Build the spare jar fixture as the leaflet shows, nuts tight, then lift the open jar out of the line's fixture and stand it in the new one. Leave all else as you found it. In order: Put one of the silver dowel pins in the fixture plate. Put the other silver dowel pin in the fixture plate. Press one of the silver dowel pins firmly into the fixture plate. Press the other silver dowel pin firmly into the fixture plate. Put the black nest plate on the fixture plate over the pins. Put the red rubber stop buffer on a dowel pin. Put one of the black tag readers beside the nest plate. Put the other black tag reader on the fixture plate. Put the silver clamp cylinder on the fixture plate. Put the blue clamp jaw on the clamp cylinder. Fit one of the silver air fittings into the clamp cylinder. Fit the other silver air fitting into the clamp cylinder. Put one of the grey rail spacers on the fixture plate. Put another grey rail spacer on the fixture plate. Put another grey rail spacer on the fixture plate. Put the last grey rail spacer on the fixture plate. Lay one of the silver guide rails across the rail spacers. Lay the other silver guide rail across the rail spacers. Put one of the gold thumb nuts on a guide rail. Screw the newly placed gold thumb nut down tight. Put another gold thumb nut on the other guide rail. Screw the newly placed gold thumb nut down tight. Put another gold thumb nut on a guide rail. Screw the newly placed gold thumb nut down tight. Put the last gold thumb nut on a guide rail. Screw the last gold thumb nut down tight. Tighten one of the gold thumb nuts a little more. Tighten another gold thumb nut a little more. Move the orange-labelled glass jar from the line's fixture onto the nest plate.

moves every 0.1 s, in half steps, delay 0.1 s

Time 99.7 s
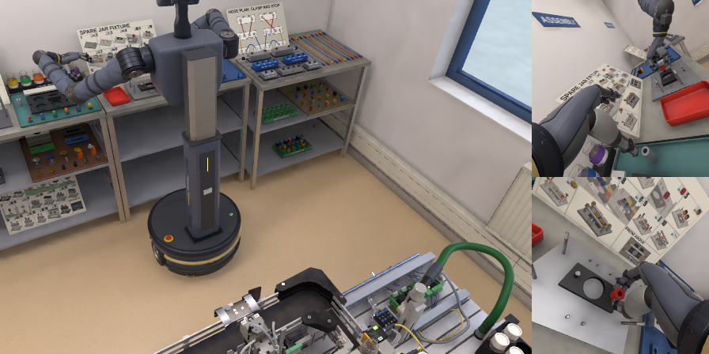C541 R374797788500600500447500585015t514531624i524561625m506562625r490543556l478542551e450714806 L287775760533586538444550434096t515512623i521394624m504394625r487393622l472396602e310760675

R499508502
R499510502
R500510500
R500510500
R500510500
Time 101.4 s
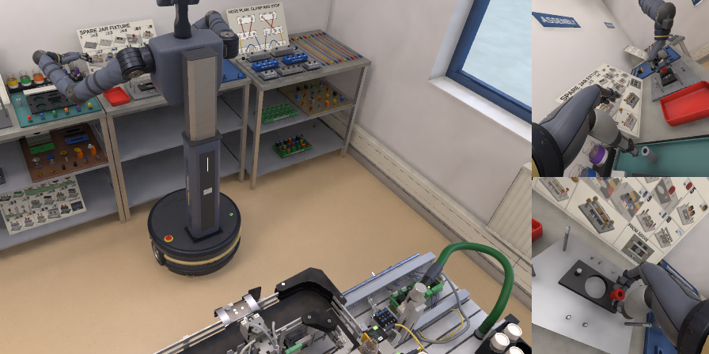C541 R374800788499600500447500585015t514531624i524561625m506562625r490543556l478542551e449716805 L287775760533586538444550434096t515512623i521394624m504394625r487393622l472396602e310760675

R502514501i498488496m500489496
hold
R502514501
R500516500
R500516500
hold
R502518501
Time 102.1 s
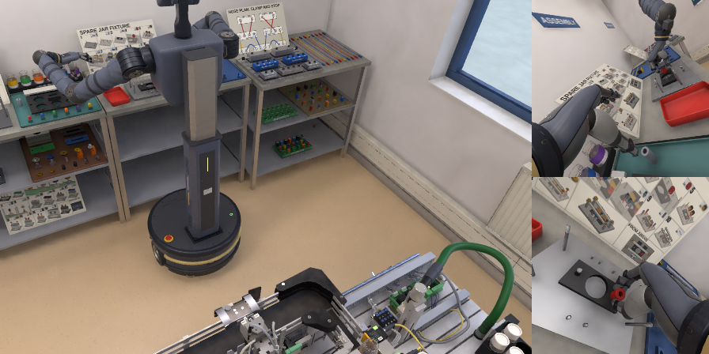C541 R374800788499600501447499585015t514531624i524560625m506561624r490543556l478542551e449717805 L287775759532586538444550434096t515512623i521394624m504394625r487393622l472396602e310760675

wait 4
R499504502
R502506501
R502506501
R502500501t502519494i498491497m499492497
Rt500506499i499497499m500497499
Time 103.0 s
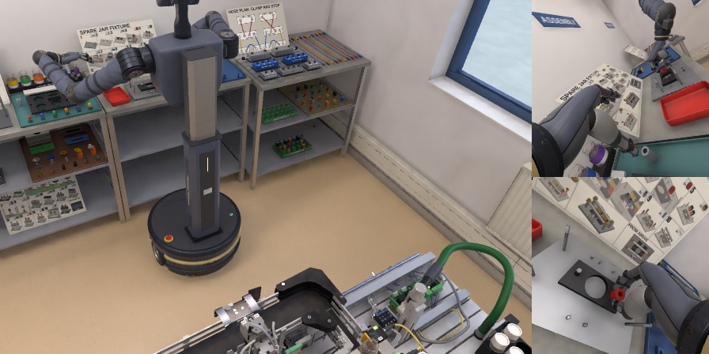C541 R374800788499600500447499585015t515531624i524560625m506561625r490543556l478542551e449716805 L287775759533586538444550434096t515512623i521394624m504394625r487393622l472396602e310760675

Rt500499500i500501500m500501500
Rt500498500i500502500m501502500
Rt500497500i500503500m500504500
Rt500496500i500504500m500504500
Rt500493500i500509500m500508500r500498504l500500503
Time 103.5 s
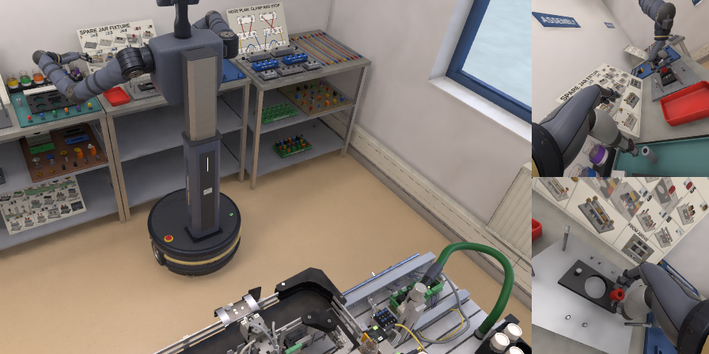C541 R374800788500600500447500585021t514527624i524563625m507564625r490543556l478542551e449716805 L287775760533586538444550434096t515512623i521394624m504394625r487393622l472396602e310760675

Rt501496500i500507500m500506500r500499504l500499503
Rr500498507l501498506
Rr500500504
Rr500500504l500500503
Rr500500502l500500502
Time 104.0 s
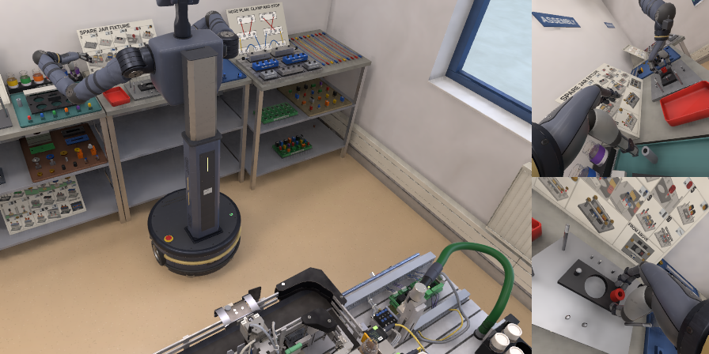C541 R374800788500600500447500585033t515523624i524571625m506571625r490541563l479540557e449716805 L287775760533586538444550434096t515512623i521394624m504394625r487393622l472396602e310760675

Rr500500502l500500502
hold
Rr500499501l500499501
R500496500r500499501
R500484500
R499468502
R498444499
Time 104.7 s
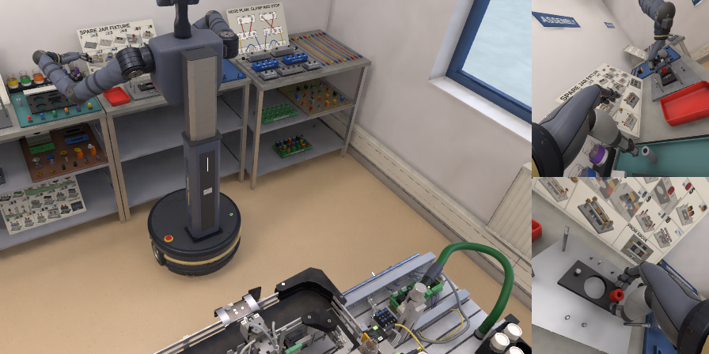C541 R374797788499600500447500585033t515523624i524571625m506571625r490540566l479539559e450714806 L287775760533586538444550434096t515512623i521394624m504394625r487393622l472396602e310760675

R503426497
R513430503501496498500
R527448514501490496500t500495500i500505500m500505500
R548468526502484494500t500491500i500509500m500510500
R568486537504480495500i500509500
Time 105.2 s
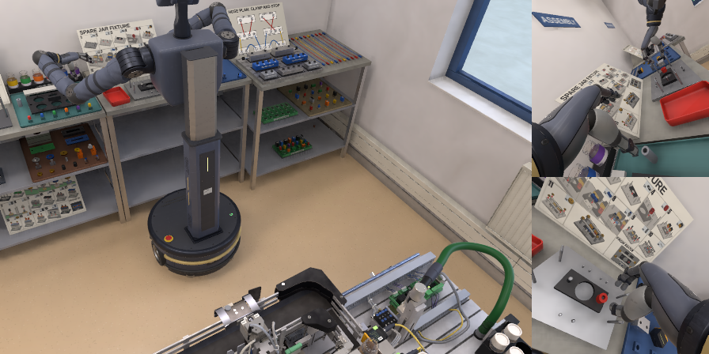C541 R378781790501600501443500582037t515521624i524573625m507573625r490540566l479539559e460703807 L287775759533586538444550434096t515512623i521394624m504394625r487393622l472396602e310760675

R575496540504476495500
R575498540505476494500i500502500
R575500540505476494500
R575500540504476495500e602488485
R571502539504474495500e599498479
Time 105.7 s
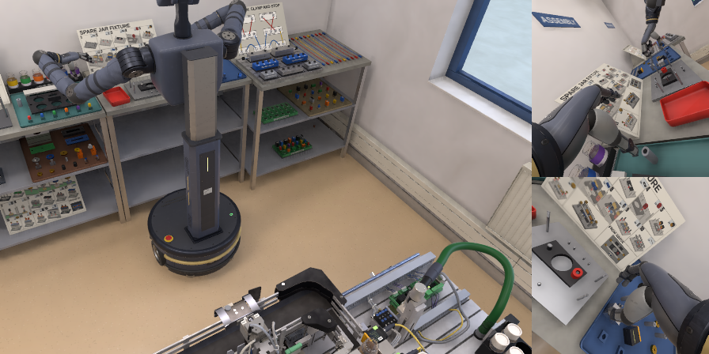C541 R399780801506600506426500567052t515514624i524580625m507581625r490540566l479539559e488700806 L287775760533586538444550434096t515512623i521394624m504394625r487393622l472396602e310760675

R566504536504474495500e600520475
R562506535505472497500e598536471
R558508534504472498500
R556510532504472498500
R555512534505470497500
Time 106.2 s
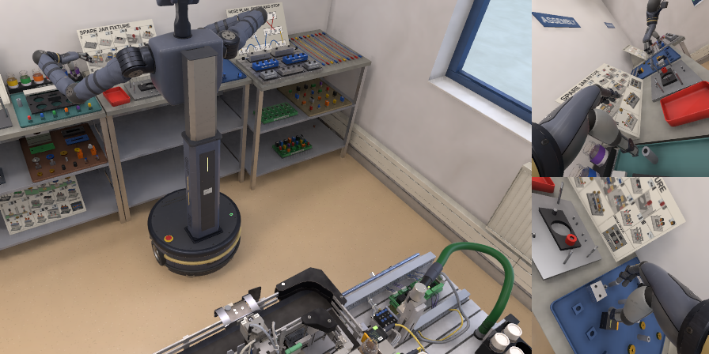C541 R417782811506599512411500546052t515514624i524580625m507581625r490540566l479539559e513705798 L287775760533586538444550434096t515512623i521394624m504394625r487393622l472396602e310760675

R552514531505472497500
R546522529504476498500e543520473
R531536519503484500500
R515544507501492498500
R504540501
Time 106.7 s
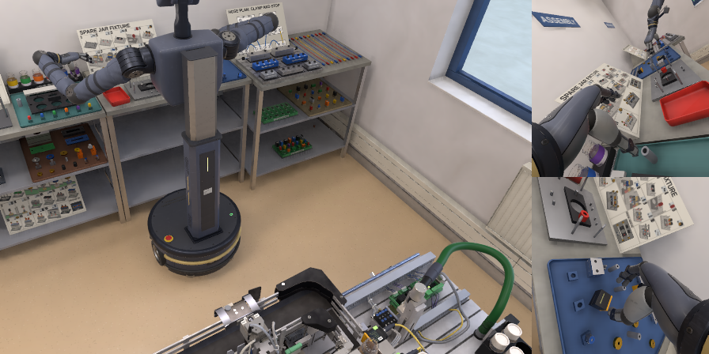C541 R428788819504598517403500526052t515514624i524580625m507581625r490540566l479539559e521709793 L287775760533586538444550434096t515512623i521394624m504394625r487393622l472396602e310760675

R500528500
R500514500
hold
hold
hold
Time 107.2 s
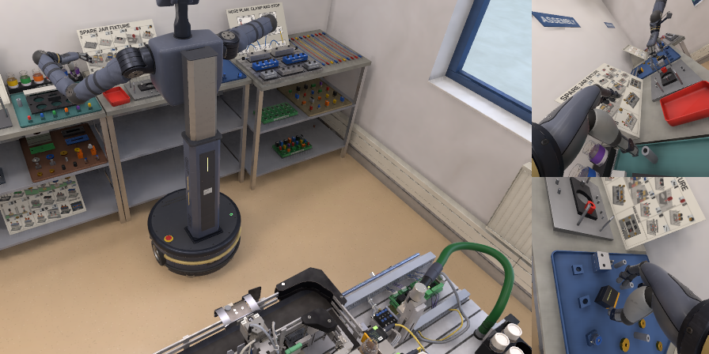C541 R428794819505598517403500526052t515514624i524580625m507581625r490540566l479539559e520710794 L287775760533586538444550434096t515512623i521394624m504394625r487393622l472396602e310760675

R500504500
R500508500
R500514500499498502500
R499520502
R499522502
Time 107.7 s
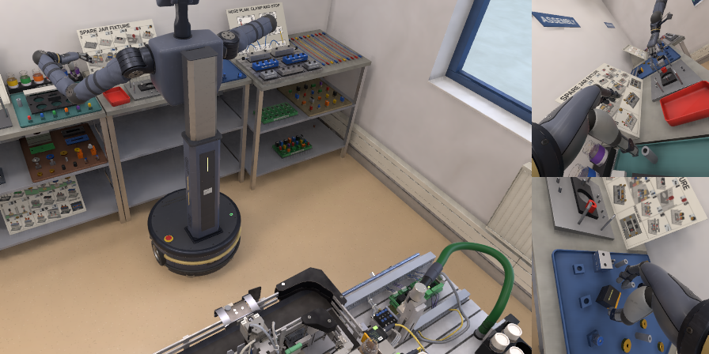C541 R428796819504599516403500525052t515514624i524580625m507581625r490540566l479539559e519711794 L287775760533586538444550434096t515512623i521394624m504394625r487393622l472396602e310760675

R498522499
R497520500
R499516502
R499512502500498500500
R500508500
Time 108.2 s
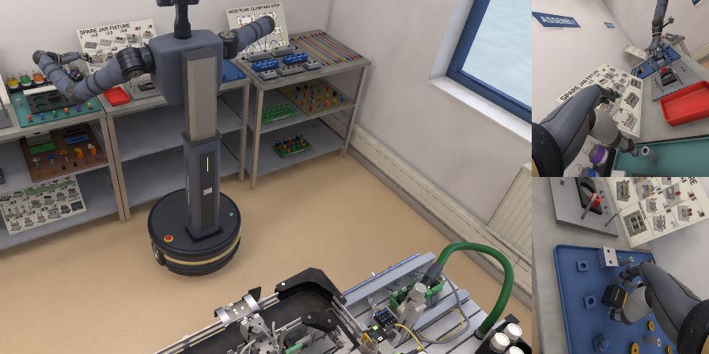C541 R428802819504599516403500525052t515514624i524580625m507581625r490540566l479539559e517713796 L287775760533586538444550434096t515512623i521394624m504394625r487393622l472396602e310760675

hold
hold
hold
Rt500505500i500495500m500495500
hold
Rt500505500i500495500
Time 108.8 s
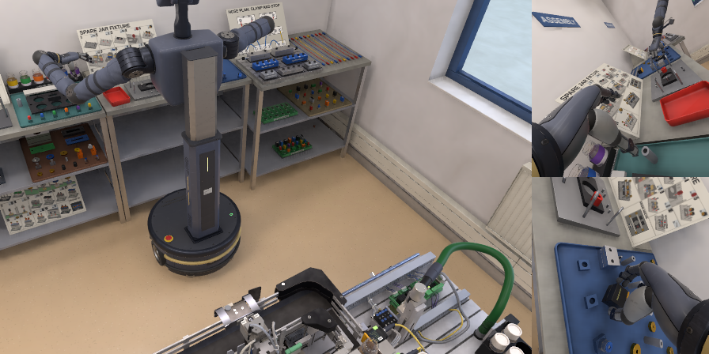C541 R428802819504599516403500524045t515517624i524577625m506577625r490540566l479539559e517713796 L287775760533586538444550434096t515512623i521394624m504394625r487393622l472396602e310760675

Rt500504500i500495500m500496500
Rt500503500i500495500m500496500
Rt500503500i500495500m500496500
Rt500498500i500499500m500496500
Rt500500501i500499500m500501500
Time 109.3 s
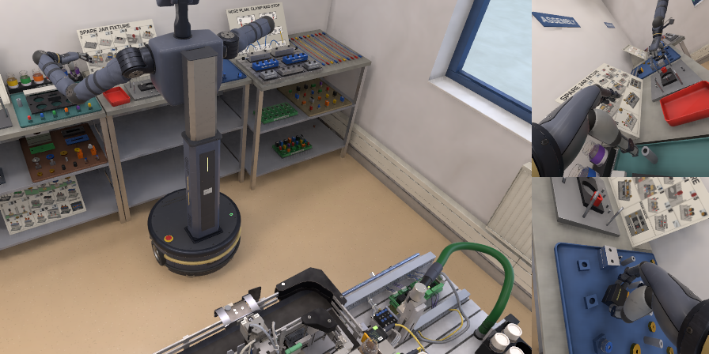C541 R428802819504599516403500524038t515518624i524572626m507572625r490540566l479539559e517713796 L287775760533586538444550434096t515512623i521394624m504394625r487393622l472396602e310760675

Rt500509499i499496499m500497499r500500499l500500499
Rt501518497i499491498m500493498r500500497l501500497
Rt502524494i499488497m499490497
Rt502522494r500500497
Rt502523494i499487497m499489497r500500497l501500497
hold
Rr500500497
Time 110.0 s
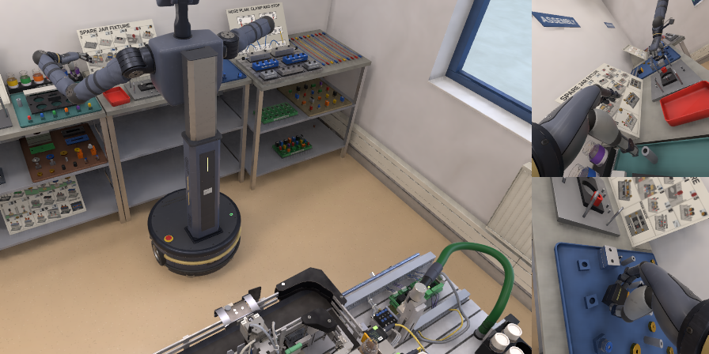C541 R428802819504599516403500524034t515522624i524571625m506571625r490540561l480539555e517713796 L287775760533586538444550434096t515512623i521394624m504394625r487393622l472396602e310760675

Rr500500497l500500498
hold
R500490500
R499470502i498487497r499501498l500501499
R497448500500502500500
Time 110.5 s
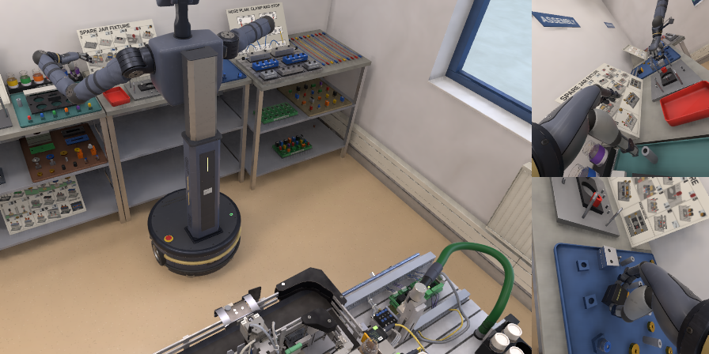C541 R428799819504599516403500524034t515521624i524571625m506571625r490540558l479539553e518712795 L287775760533586538444550434096t515512623i521394624m504394625r487393622l472396602e310760675

R497430497500504500500
R492432494500508500500r500501499l500501499
R486454492500516500500
R482476491498524499500
R476488488498530499500r500502499l500501499
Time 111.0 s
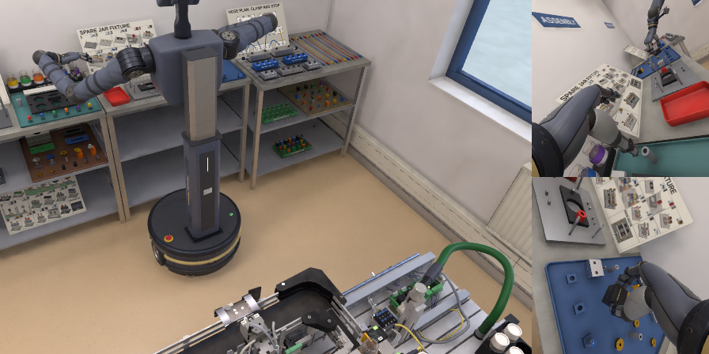C541 R425785817506599515407500536034t515521624i523571625m506571625r490541556l479541551e519709794 L287775760533586538444550434096t515512623i521394624m504394625r487393622l472396602e310760675

R473492486500532500500
R473490486503532500500e460494524
R473488486503532500500
R472488487500532500500
R473490489500532500500
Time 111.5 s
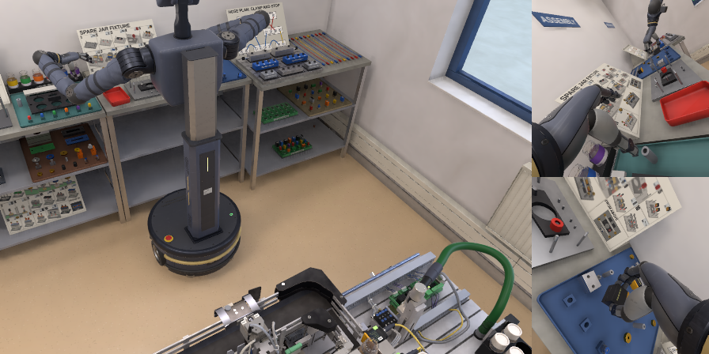C541 R417783814511599513422500562034t515521624i523571625m506571625r490543556l478542550e508708801 L287775760533586538444550434096t515512623i521394624m504394625r487393622l472396602e310761675

R473488489500532500500
R474490487500532500500
R474492487500532500500
R473492486500532500500
R474492487500530500500
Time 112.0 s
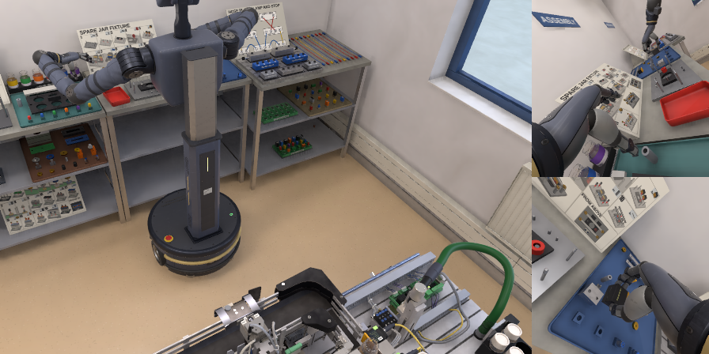C541 R410780810514599509445500583034t515521624i523571625m506571625r490543556l478542550e492708806 L287775760533586538444550434096t515512623i521394624m504394625r487393622l472396602e310761675

R474490487500530497500
R474488487500532497500
R473490486500532500500
R474492487500530500500
R475494490500530500500t501523494
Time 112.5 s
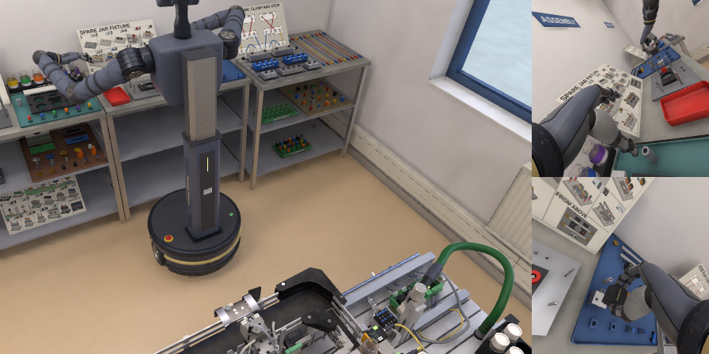C541 R403778807516599504472500596034t515521624i523571625m506571625r490543556l478542550e475708809 L287775760533586538444550434096t515512623i521394624m504394625r487393622l472396602e310761675

R472494493500532500500
R469496493501532498500
R467498494501532498500
R464500494500532500500e439498492
R465498492500530500500e438484488
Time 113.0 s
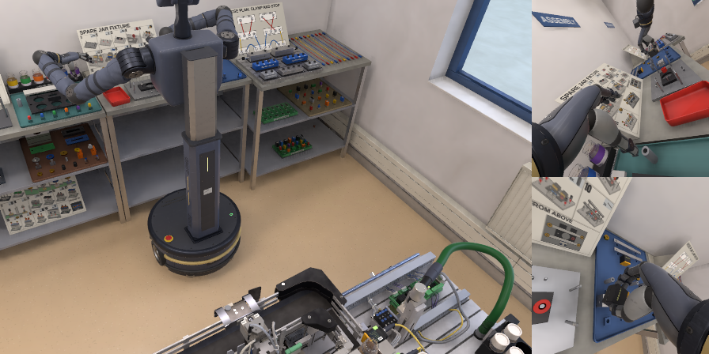C541 R394777805517598499503500600034t514521624i523571625m506571625r490543556l478542550e458709807 L287775760533586538444550434096t515512623i521394624m504394625r487393622l472396602e310760675

R465498492500530500500e436478484
R465498492500532500500e440480482
R465498492500532500500e442482479
R468500492500532500500e444482478
R468498492500530500500
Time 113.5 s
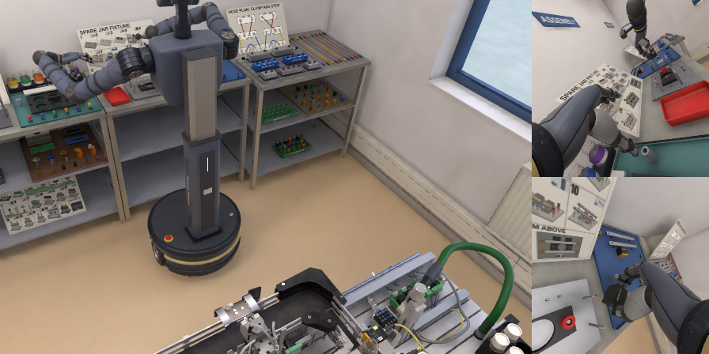C541 R384777803516598494533500594034t514521624i523571625m506571625r490543556l478542550e442704802 L287775760533586538444550434096t515512623i521394624m504394625r487393622l472396602e310760675

R468498495500530500500
R469500493500532500500
R469498493502532501500e455502476
R469500493500530500500e453492472
R468498492500530500500
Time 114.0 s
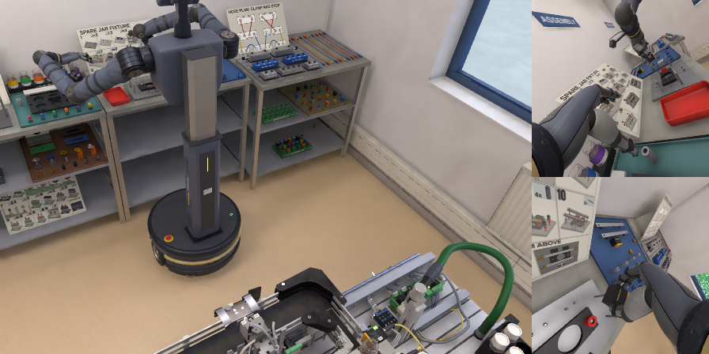C541 R375777801514598490560500580034t514521624i523571625m506571625r490543556l478542550e429705796 L287775760533586538444550434096t515512623i521394624m504394625r487393622l472396602e310760675

R466496491502532501500
R465498492502532501500
R467502494500530500500e461528471
R469508493499528502500e467542474 Le500502500
R475526496499524502500
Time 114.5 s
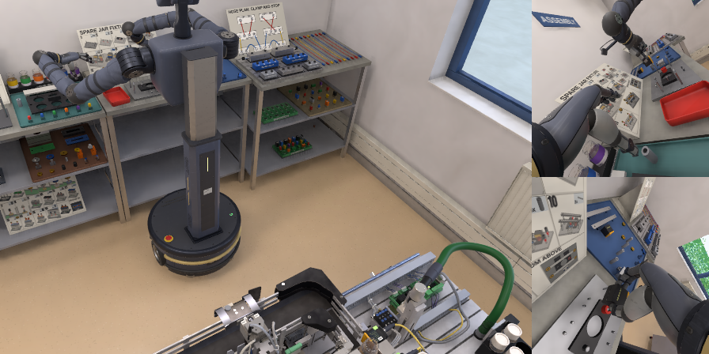C541 R366777799510599486581500559034t514521624i523571625m506571625r490543556l478542550e418712789 L287775760533586538444550434096t515512623i521394624m504394625r487393622l472396602e310760675

R486550499500516500500e481554479
R496566499
R500566497502502501500
R498554499e494538488
R498540499
